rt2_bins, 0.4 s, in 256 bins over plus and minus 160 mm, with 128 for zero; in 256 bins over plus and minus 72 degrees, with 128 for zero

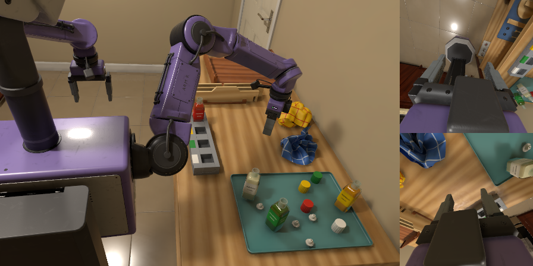R 306 -636 182, 0 1 -100, -84 54 0, 66. L 421 -41 249, 0 0 -100, 0 -100 0, 94. Base. Camera -415 -202 801, 74 -19 -65, -18 -98 8

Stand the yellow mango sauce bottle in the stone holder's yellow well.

0 61 69 126 128 127 105 77 128 128 128 128 128 128 0 128 128 128
